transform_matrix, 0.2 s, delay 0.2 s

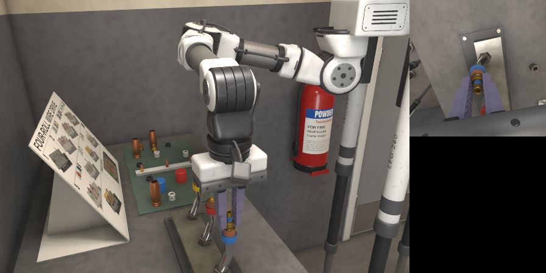R 525 406 152, 0 0 -100, 93 38 0, 16. Base. Camera 534 868 494, 5 -92 -38, -100 -5 -3
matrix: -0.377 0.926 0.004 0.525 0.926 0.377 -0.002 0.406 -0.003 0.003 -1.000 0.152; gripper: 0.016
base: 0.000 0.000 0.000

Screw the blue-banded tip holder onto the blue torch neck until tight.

matrix: 0.481 0.877 0.002 0.524 0.877 -0.481 -0.002 0.405 0.000 0.003 -1.000 0.151; gripper: 0.009
